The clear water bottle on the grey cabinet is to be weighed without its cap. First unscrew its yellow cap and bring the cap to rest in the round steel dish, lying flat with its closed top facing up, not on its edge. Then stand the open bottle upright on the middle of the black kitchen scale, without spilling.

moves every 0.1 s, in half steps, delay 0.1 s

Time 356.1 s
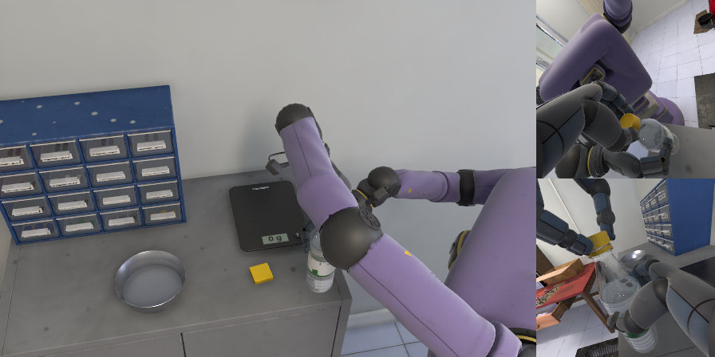C543 R532719431479549415403497523050t518508606i526574606m507574606e628732491 L532696431500600499419501559021t517480605i526443606m507443606e533651378

R509508496 L496496498
R509508496 L496498500
R512508495
Rt499548481i500462486m501477495
hold
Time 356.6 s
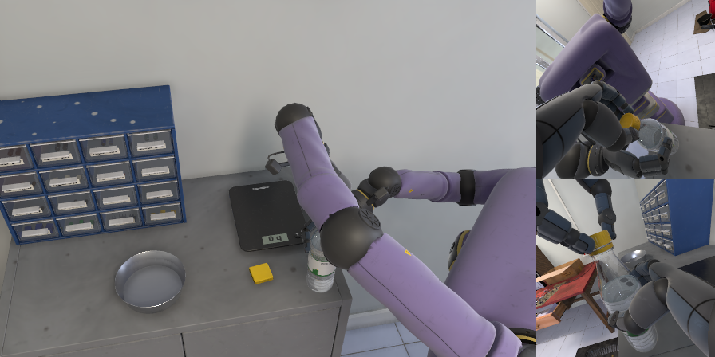C543 R533719431478549415403497523050t518510605i526576606m507576606e628732491 L532696431501600499419501559021t517480605i526443606m507443606e533651379

L495498497
hold
hold
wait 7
L494498499501496503500
R512510495 L491498500501492503500
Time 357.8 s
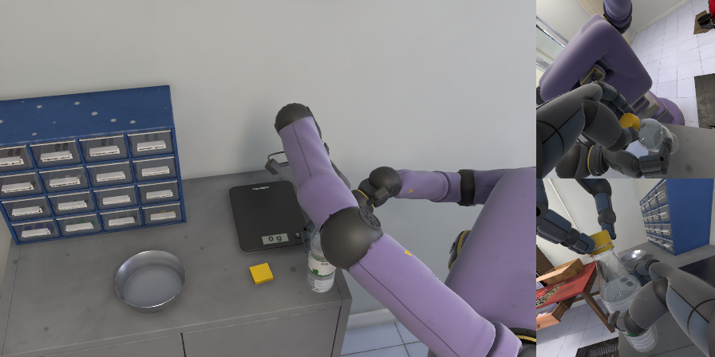C543 R533719431478549415403497523050t518510605i526576606m507576606e628732491 L532696431501600499419501559021t517480605i526443606m507443606e533651379

R514510494 L491498500499490502500
R515512492t504548480i500462487m500477496 L491498500501490503500
L490498502501492503500
R515512492 L488498501501490503500
R515512492 L488498501501490503500
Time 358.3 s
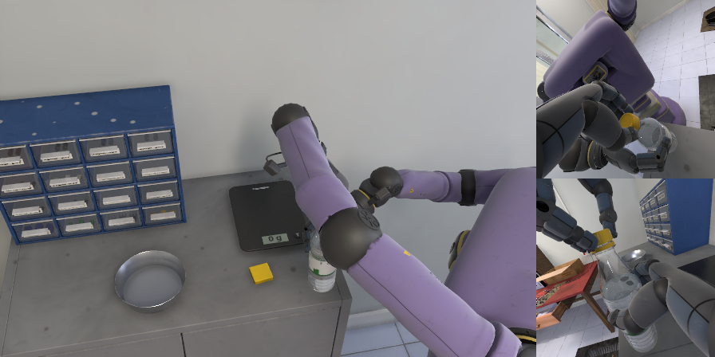C543 R534720431478549415403497523050t520512605i526578606m507578606e629732491 L531696432501600499416502555022t516479605i526442606m507442606e533652379

R515514490 L489498499503490504500
hold
L491498500
Li500533480m500519492
hold
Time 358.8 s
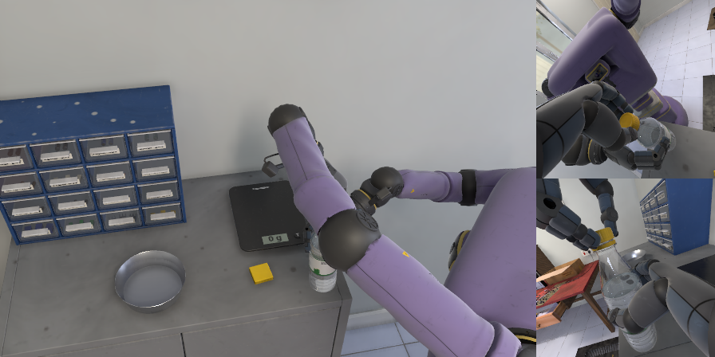C543 R534720431478549415403497523050t521514605i526580606m507580606e629732491 L531696432502600499414502551022t515478605i526441606m507441606e533653379

hold
L492498498501490503500
L492498498501484503500e492510494
L492498498502484505500e489512492
L492498498502484505500t509459477i500534479m500521491e491508491
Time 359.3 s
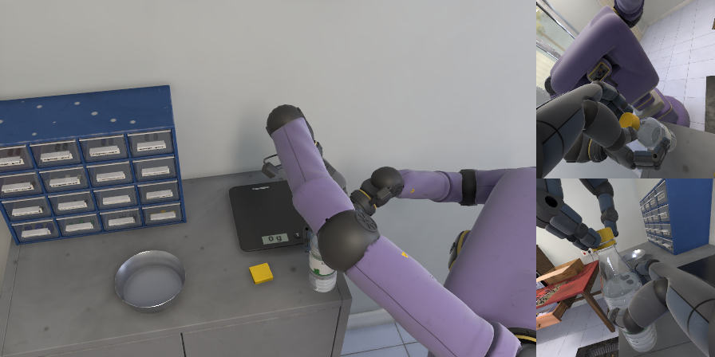C543 R534720431479549415403497523050t521514605i526580606m507580606e629732491 L531696432502600499412503548022t515478605i526441606m507441606e532653378

L494498499502484505500e493504496
L491498500503484504500
L491498500501488503500
hold
L494498499
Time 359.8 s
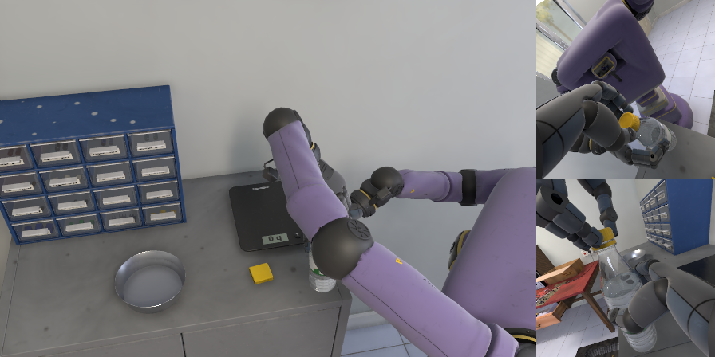C543 R534720431479549415403497523050t521514605i526581606m507581606e629732491 L530696432502600499408502539021t513478605i526441606m507441606e530654376

Lt512459477
hold
hold
L491498500502488505500
L492498498502482505500
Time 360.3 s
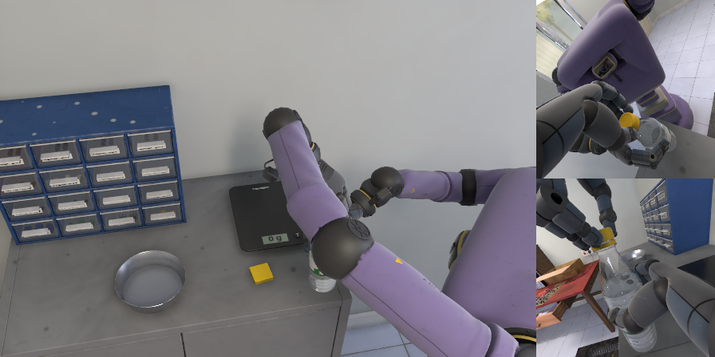C543 R534720431479549415403497523050t521514605i526581606m507581606e629732491 L531696432502600498408502539022t516478605i526441606m507441606e530654376

L494498499503480504500e488510489
L494498499501480503500
L491498500501480503500
L493498501503480504500e490510490
L494498499503478504500t512458476
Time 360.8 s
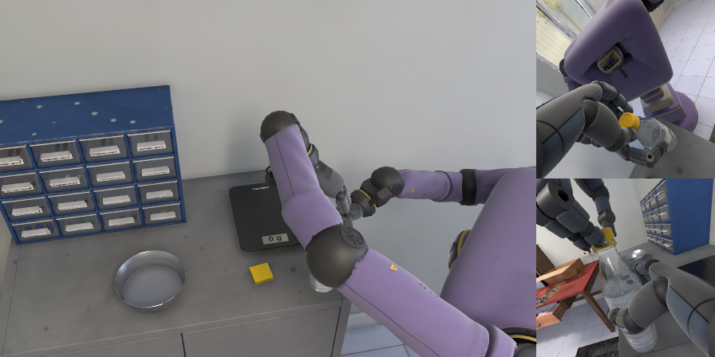C543 R534720431479549415403497523050t521514605i526581607m507581607e629732491 L531696432502600498404502526021t514478605i526441606m507441606e528655373

L492498498500478504500
L491498500500480504500e493508487
L493498501503480504500
L493498501503484504500
hold
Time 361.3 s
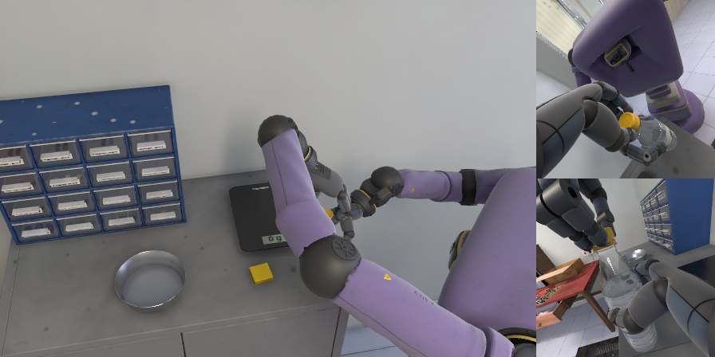C543 R534720431479549415403497522050t521514605i526581607m507581607e629732492 L531696432502600499401502513021t512478604i526441606m507441606e525657369

Lt515459476
hold
hold
L492496498501488503500
L491496500501482503500
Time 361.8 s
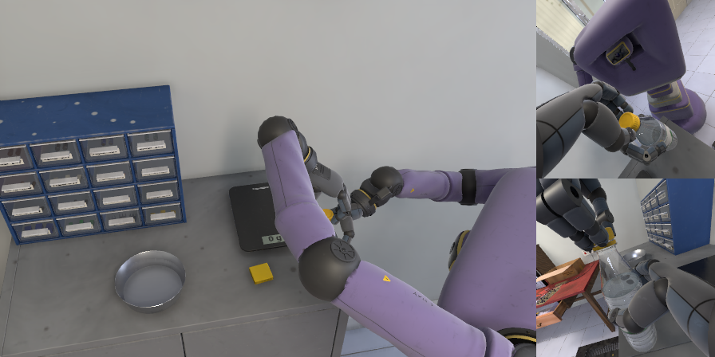C543 R534720431479549415403497522050t521514605i526581607m507581607e629732492 L531696432501600499401502511021t513478604i526441606m507441606e525657369

L491498500501480503500t516458476
L493498501502480505500
L493496501502484505500
hold
hold
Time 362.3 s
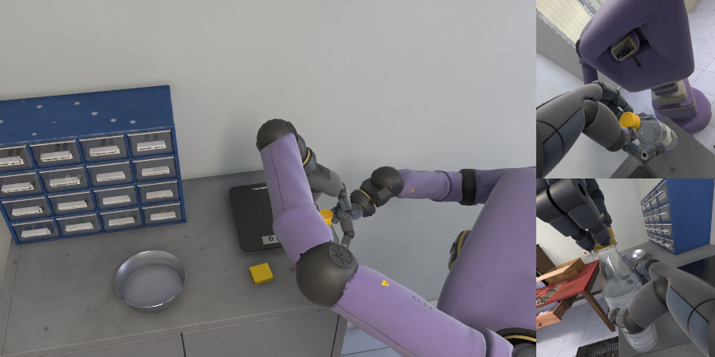C543 R534720431479549415403497522050t521515605i526581607m507581607e629732492 L531696432501600499400501500021t515478605i526441606m507441606e524657366

L494498499501488503500
L494498499501480503500
L494498499501478503500
L494498499501478503500t509458476i500533480e490512485
L494498499501476503500
